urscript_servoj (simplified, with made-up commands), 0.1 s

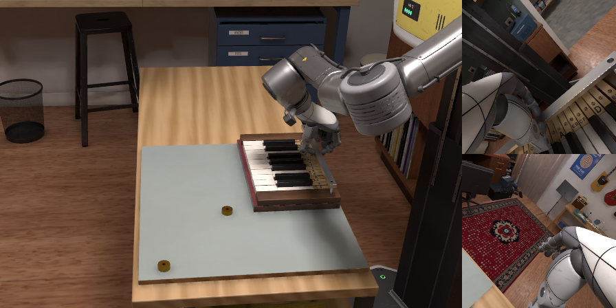R joints 77 74 -28 94 -102 101 -147, 595 -319 593, 0 0 -100, 100 0 0, 104, tips 9 -10 133, 25 112 135, 7 113 135, -11 113 131. L joints 66 23 -87 110 102 -77 -103, 347 -35 68, -5 -17 -98, 97 -24 0, 4, tips 17 -36 122, 19 -64 123, 7 -48 68, -11 -47 61. Torso joints 885. Camera 1038 1061 810, -33 -79 -51, -93 37 3
right: servoj([1.3485, 1.2944, -0.4944, 1.6488, -1.7758, 1.7633, -2.5610])
right: rq_move(0)
right: set_thumb([0.009, -0.010, 0.133])
right: set_index([0.025, 0.112, 0.135])
right: set_middle([0.007, 0.113, 0.135])
right: set_ring([-0.011, 0.113, 0.131])
left: servoj([1.1435, 0.3947, -1.5194, 1.9114, 1.7813, -1.3392, -1.8023])
left: rq_move(246)
left: set_thumb([0.017, -0.036, 0.122])
left: set_index([0.019, -0.064, 0.123])
left: set_middle([0.007, -0.048, 0.068])
left: set_ring([-0.011, -0.047, 0.061])
set_torso([0.885])

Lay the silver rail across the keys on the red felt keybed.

left: servoj([1.1402, 0.3916, -1.5220, 1.9049, 1.7770, -1.3384, -1.8058])
left: rq_move(255)
left: set_thumb([0.017, -0.042, 0.120])
left: set_index([0.020, -0.058, 0.121])
left: set_ring([-0.011, -0.047, 0.060])
